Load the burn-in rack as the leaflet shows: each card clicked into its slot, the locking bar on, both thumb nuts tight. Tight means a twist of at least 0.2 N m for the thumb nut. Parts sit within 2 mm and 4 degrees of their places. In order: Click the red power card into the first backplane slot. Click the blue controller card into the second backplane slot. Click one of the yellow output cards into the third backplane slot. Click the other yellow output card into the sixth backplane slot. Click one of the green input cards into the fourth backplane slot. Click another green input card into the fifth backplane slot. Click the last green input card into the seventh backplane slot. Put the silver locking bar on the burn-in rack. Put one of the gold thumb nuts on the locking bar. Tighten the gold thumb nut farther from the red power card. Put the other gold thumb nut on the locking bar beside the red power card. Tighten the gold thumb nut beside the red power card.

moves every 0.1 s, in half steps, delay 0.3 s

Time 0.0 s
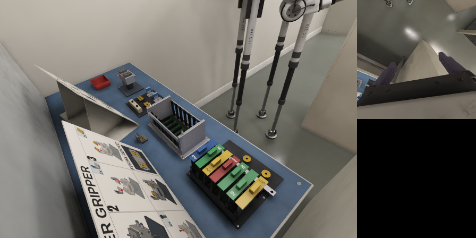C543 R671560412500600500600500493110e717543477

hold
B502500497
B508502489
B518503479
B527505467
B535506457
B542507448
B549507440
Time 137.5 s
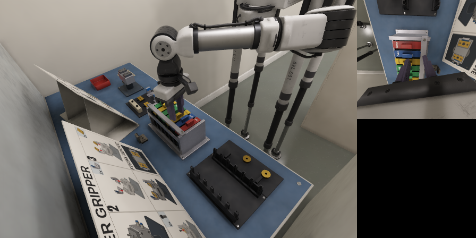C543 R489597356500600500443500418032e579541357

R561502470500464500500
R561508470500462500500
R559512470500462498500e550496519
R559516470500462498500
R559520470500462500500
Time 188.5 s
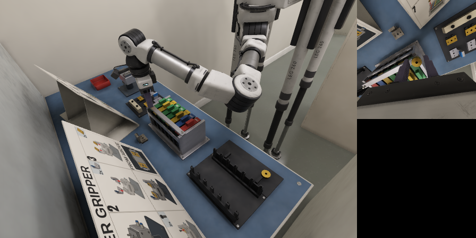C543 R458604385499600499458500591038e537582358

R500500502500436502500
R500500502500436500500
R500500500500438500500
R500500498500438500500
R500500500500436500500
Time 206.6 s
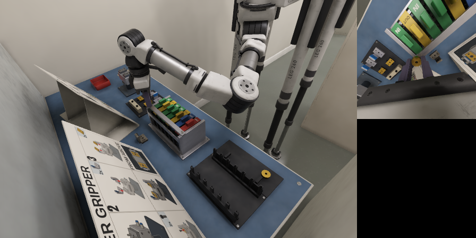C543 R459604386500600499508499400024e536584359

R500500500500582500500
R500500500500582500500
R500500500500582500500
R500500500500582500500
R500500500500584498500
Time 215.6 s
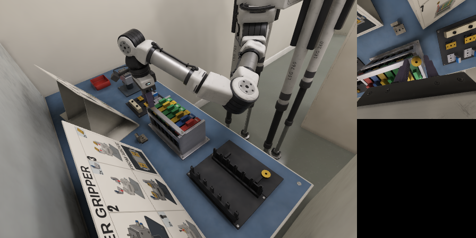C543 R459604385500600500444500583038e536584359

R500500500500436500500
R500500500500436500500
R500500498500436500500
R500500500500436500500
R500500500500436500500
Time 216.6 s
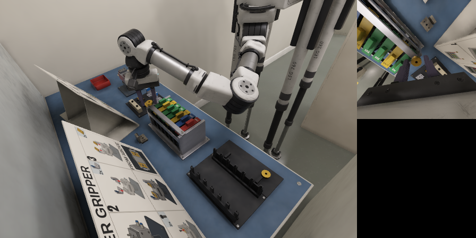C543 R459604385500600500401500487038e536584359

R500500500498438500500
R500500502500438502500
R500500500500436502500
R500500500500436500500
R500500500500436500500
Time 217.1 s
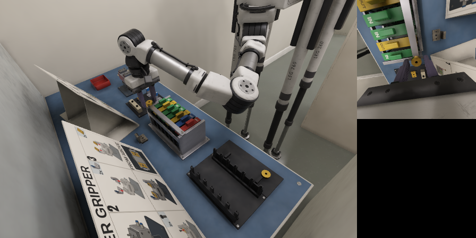C543 R459604386500600499428499431038e536584359

R500500500502436500500
R502500498502436500500
R502500498500436500500
R500500500500450500500
R498500500500476500500
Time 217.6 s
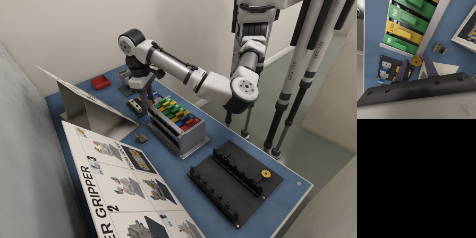C543 R459604386499600499478499402038e536584359

R500500500500494500500
R500500500
hold
hold
hold
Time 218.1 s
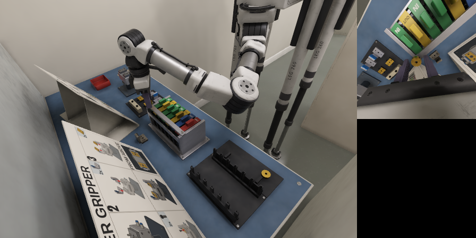C543 R459604385500600499512499401038e536584359

hold
R500500500500500500495
hold
R500500500500500500495
R500500500500500500495
hold
R500500500500500500495
hold
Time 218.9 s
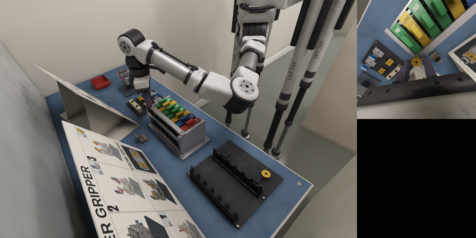C543 R459604385500600499512499401033e536584359

R500500500500500500495
hold
R500500500500500500495
hold
R500500500500500500495
hold
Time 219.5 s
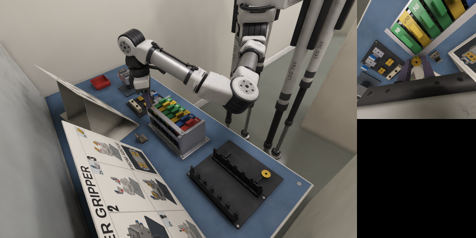C543 R459604386500600499512499401024e536584359

R500500500500500500495
hold
R500500500500500500504
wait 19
R500500500500506500500
R500500500500520500500
R500500500500530500500
R500500500500532500500
R500500500500532500500
R500500500500532500500
R500500500500532500500
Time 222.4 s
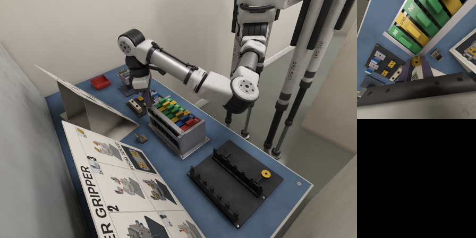C543 R459604386500600499500499400024e536584359

R500500500500532500500
R500500500500532500500
R500500500500532500500
R500500500500532500500
R500500500500532500500
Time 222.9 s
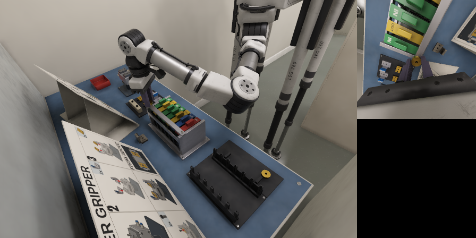C543 R459604386499600499471499404024e536584359

R500500500500530500500
R500500500500530500500
R500500500500532500500
R500500500500532500500
R500500500500532500500
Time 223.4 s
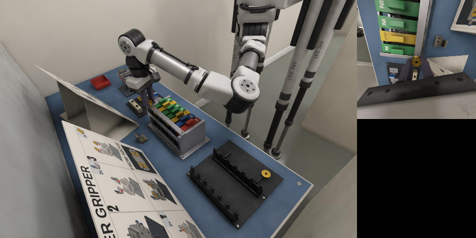C543 R459604386499600500445499416024e536583359

R500500500498532500500
R500500500498526500500
hold
hold
R500500500500500500500
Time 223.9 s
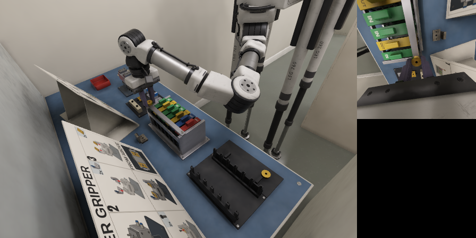C543 R459604386499600500424499436024e537583359

hold
R500500500500516500500
R500500500500546500500
R500500500500568500500
R500500500500576500500
R500500500500578498500
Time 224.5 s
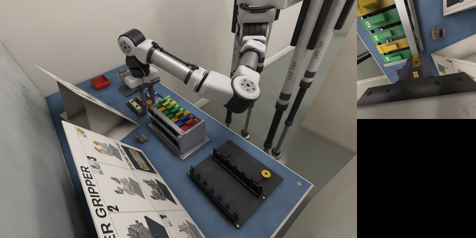C543 R459604386499600499418499443024e537583359

R500500500500578498500
R500500500500576500500
R500500500500576500500
R500500500500578500500
R500500500500578500500
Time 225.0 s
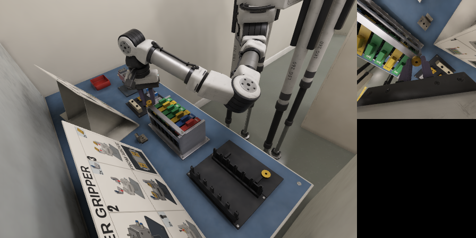C543 R459604385500600500400500506024e537582359

R500500500500576500500
R500500500500576500500
R500500500498576500500
R500500500498578500500
R500500500500578500500
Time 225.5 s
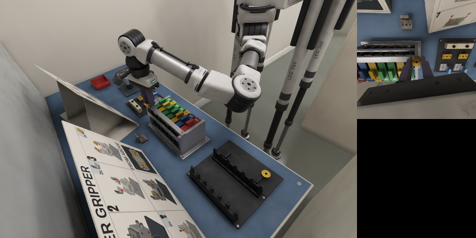C543 R459604385500600500427500569024e537582358

R500500500500560498500
R500500500500530500500
R500500500500508500500
hold
hold
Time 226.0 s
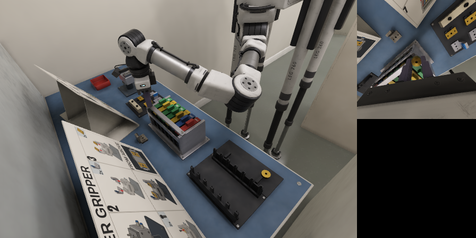C543 R459604385500600500484500599024e537581358

R500500500500500500514
hold
hold
hold
hold
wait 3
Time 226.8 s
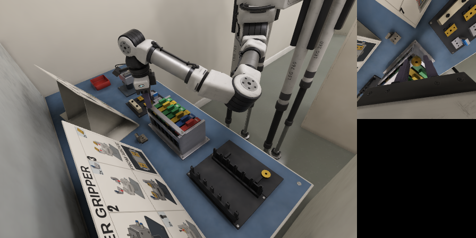C543 R459604385500600500488500599038e537581358

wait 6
R500500500500486500500
R500500500500462500500
R500500500500444500500
R500500500500436500500
R500500500500436500500
R500500502500436500500
R500500502500436500500
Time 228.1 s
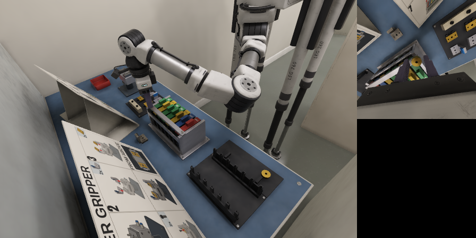C543 R459604385500600500465500594038e537582359

R500500500500436500500
R500500498500436500500
R500500498500436502500
R500500500500436502500
R500500500500436500500
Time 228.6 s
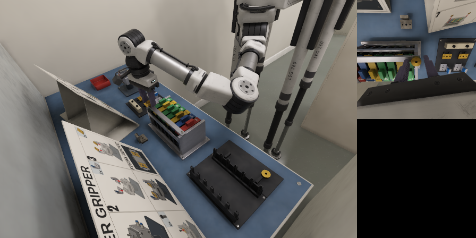C543 R459604386500600500419500559038e536584359

R500500500500436500500
R500500500500436500500
R500500500500436500500
R500500500500436500500
R500500500500438500500
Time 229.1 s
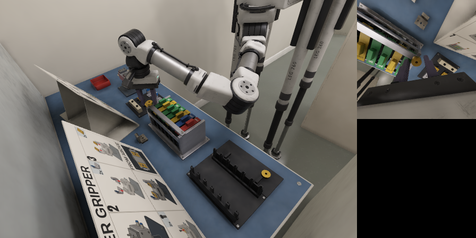C543 R459604385499600499400499505038e536584359

R500500500500438500500
R500500500500436500500
R500500500500436500500
R500500500500436500500
R500500500500436500500
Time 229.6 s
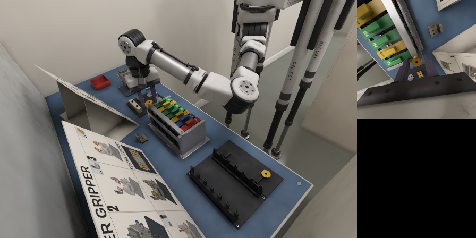C543 R459604385499600499414499450038e536584359

R500500500500436500500
R500500500500436500500
R500500500500436502500
R500500500500436502500
R502500500502436500500
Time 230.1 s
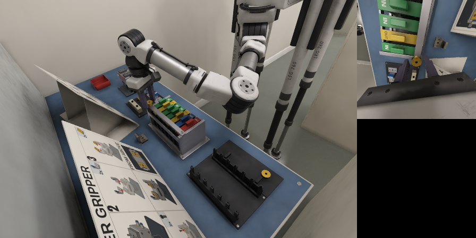C543 R459604386500600499451499413038e536584359

R500500500502450500500
R500500500500476500500
hold
R500500500500500500500
hold
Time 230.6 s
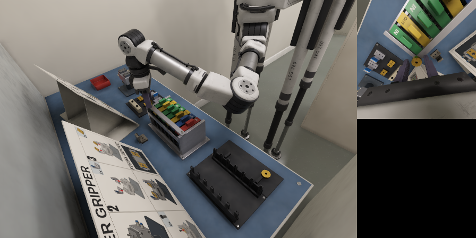C543 R459604386500600499509499400038e536584359

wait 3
R500500500500500500495
hold
R500500500500500500495
hold
R500500500500500500495
hold
R500500500500500500495
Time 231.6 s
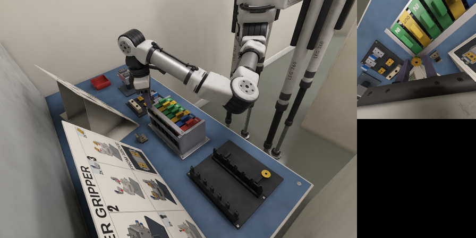C543 R459604386500600499512499401034e536584359

R500500500500500500495
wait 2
R500500500500500500495
hold
R500500500500500500495
hold
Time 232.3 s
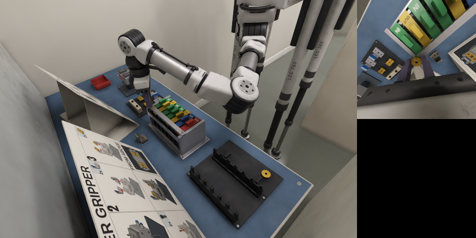C543 R459604386500600499512499401028e536584359

R500500500500500500495
R500500500500500500504
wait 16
R500500500500518500500
R500500500500550500500
R500500500500574500500
R500500500500582500500
R500500500498582500500
R500500500498582500500
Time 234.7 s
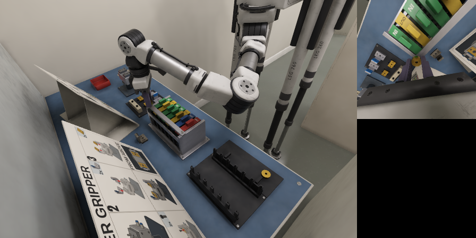C543 R459604386500600499496499400024e536584359

R500500500500582500500
R500500500500582500500
R500500500500582500500
R500500500498582500500
R500500500498582500500
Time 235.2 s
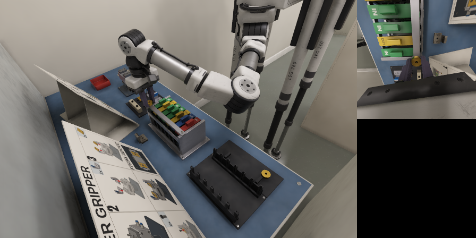C543 R459604386499600499430499429024e537583359

R500500500500584498500
R500500500500584498500
R500500500500582500500
R500500500500582500500
R500500500500582500500
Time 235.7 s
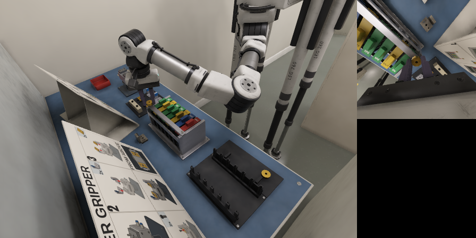C543 R459604385499600500400499496024e537582359

R500500500500582500500
R500500500500584500500
R500500500498584500500
R500500500498582500500
R500500500500582500500
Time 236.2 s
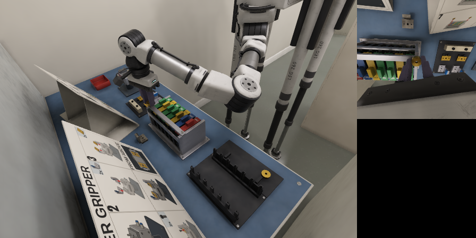C543 R459604385499600500424499565024e537582358

R500500500500566500500
R500500500500534500500
hold
hold
R500500500500500500515
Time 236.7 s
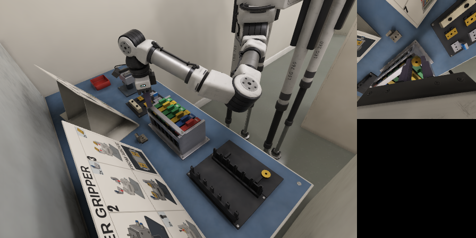C543 R459604385499600500484500599024e537582358

R500500500500500500514
hold
hold
hold
hold
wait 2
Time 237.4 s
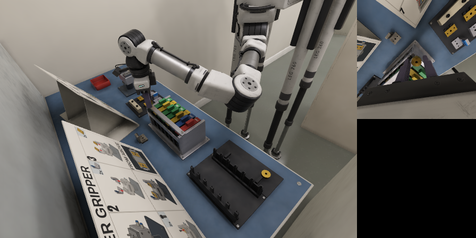C543 R459604385499600500488500599033e537581358

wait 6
R500500500500486500500
R500500500500462500500
R500500500500442500500
R500500500500436500500
R500500500500436500500
R500500500500436500500
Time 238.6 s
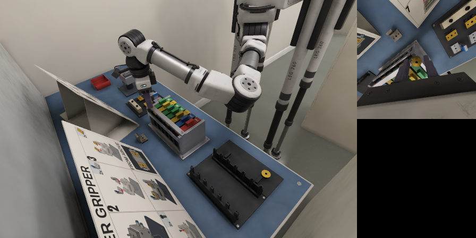C543 R459604385499600500470500595038e537582358

R500500502500436500500
R500500502500436500500
R500500500500436500500
R500500498500436500500
R500500498500436500500
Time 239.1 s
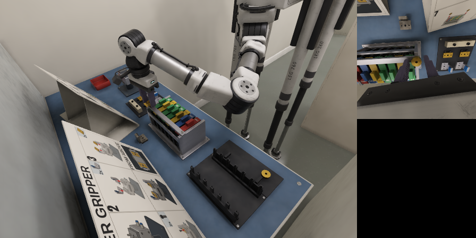C543 R459604386499600500422500563038e536584359

R500500500500438500500
R500500500500438500500
R500500500500436500500
R500500500500436500500
R500500500500436500500
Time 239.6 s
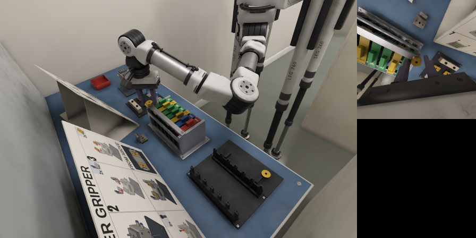C543 R459604385500600500401500511038e536584359

R500500500500436500500
R500500500500436500500
R500500500500436500500
R500500500500436500500
R500500500500436500500
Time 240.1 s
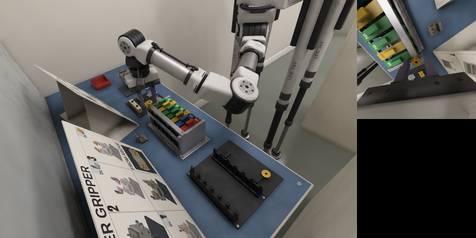C543 R459604385500600499411499454038e536584359

R502500500500436500500
R502500500500436500500
R500500500500436500500
R500500500500436500500
R500500500500436500500
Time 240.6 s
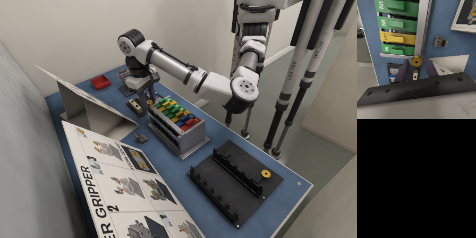C543 R459604386500600499451499413038e536584359

R500500500500438500500
R500500500500450500500
hold
R500500500500494500500
hold
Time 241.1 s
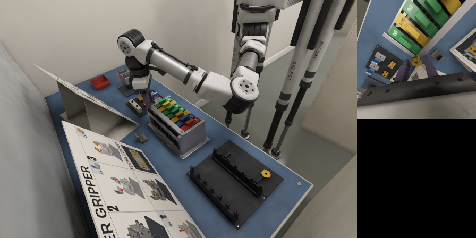C543 R459604386500600499506499400038e536584359

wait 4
R500500498500500500495
hold
R500500500500500500495
hold
R500500500500500500495
hold
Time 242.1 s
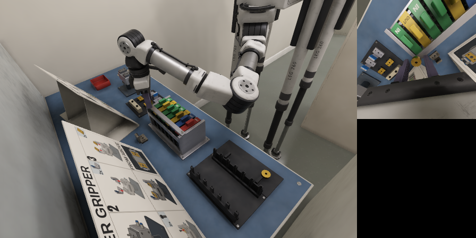C543 R459604385500600499512499401038e536584359

hold
R500500500500500500495
R500500500500500500495
hold
R500500500500500500495
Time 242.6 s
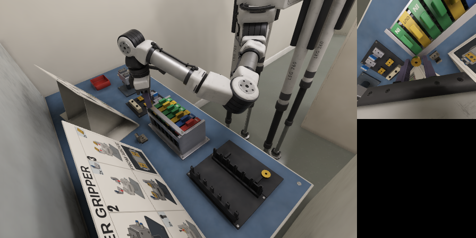C543 R459604385500600499512499401029e536584359

hold
R500500500500500500495
R500500500500500500504
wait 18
R500500498500518500500
R500500498500550500500
R500500498498574500500
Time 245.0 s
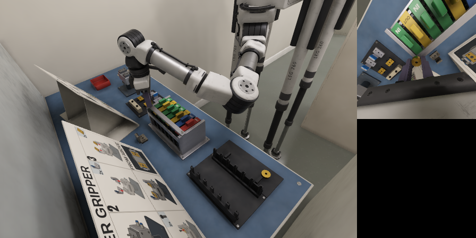C543 R459604386500600499512499401024e536584359

R500500500498582500500
R500500500500582500500
R500500500500584500500
R500500500500572500500
R500500500500552500500
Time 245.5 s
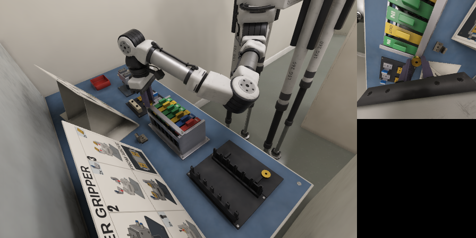C543 R459604386500600499461499408024e536583359

R500500500500536500500
R500500500500530500500
R500500500498528500500
R500500500498528500500
R500500500500528500500
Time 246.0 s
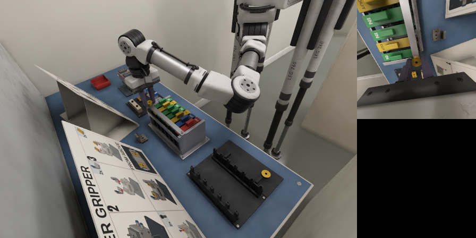C543 R459604385500600499422499438024e537583359

R500500500500530500500
R500500500500530500500
R500500500500488500500
hold
R500500500500488500500
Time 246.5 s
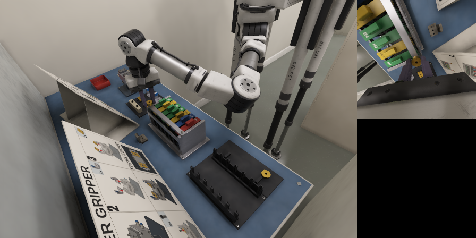C543 R459604385499600499409499459024e537583359

hold
hold
R500500500500500500514
hold
hold
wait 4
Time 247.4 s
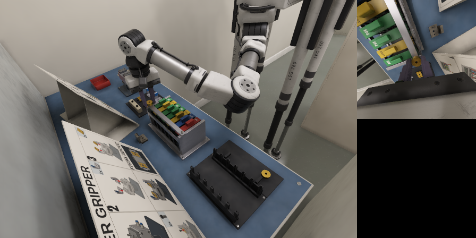C543 R459604385500600499412499452024e536583359

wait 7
R500500500500486500500
R500500500500462500500
R500500500500444500500
R500500500500436500500
R500500500500436500500
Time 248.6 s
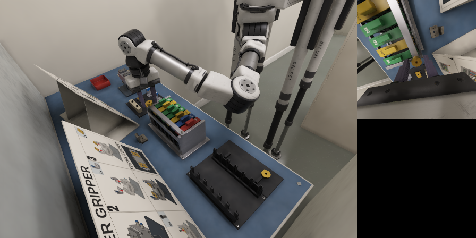C543 R459604385500600499416499446038e536583359

R500500500500436500500
R500500500500450500500
R500500500500474500500
hold
hold
